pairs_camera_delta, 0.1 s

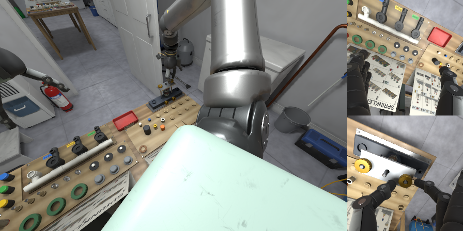R -14 -229 778, 0 62 78, 43 -71 56, 33, tips 0 -26 145, 23 100 132, 0 25 147, -23 102 129. L -387 -38 358, 0 62 79, 54 -66 52, 126, tips 0 76 145, 23 -74 147, 0 -74 147, -23 -74 147. Camera 622, 0 -62 -79

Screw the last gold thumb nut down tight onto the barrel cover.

R: position x=+1 y=+2 z=+3 rotation rx=-0.1 ry=-4.6 rz=-5.9 grip=-1 thumb thumb_x=+0 thumb_y=+0 thumb_z=+0 index index_x=+0 index_y=+4 index_z=-3 middle middle_x=+0 middle_y=+0 middle_z=+0 ring ring_x=+0 ring_y=+0 ring_z=+0 | L: position x=+0 y=+0 z=+0 rotation rx=+0.0 ry=+0.0 rz=+0.0
